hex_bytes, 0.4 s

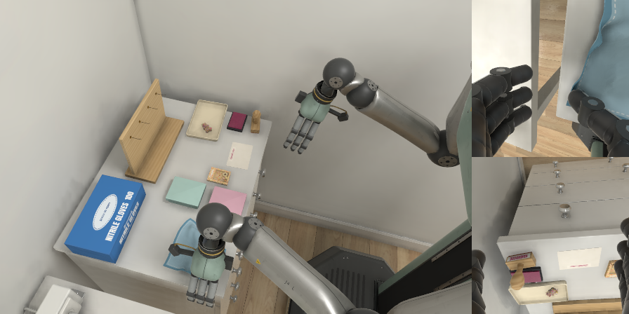R 217 788 683, -24 97 7, -26 0 -97, 126, tips 0 -75 145, 23 74 147, 0 74 147, -23 74 147. L -41 883 237, -9 94 -33, 26 34 90, 35, tips 0 27 145, 23 -26 147, 0 -26 147, -23 -26 147. Camera 1714, 3 81 59, 100 -4 0

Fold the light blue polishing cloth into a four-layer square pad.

8008008008008008000008008008008008008008008008008008008008087E07B9800800800B0D8008248018007DB8018007DB8018007DB801
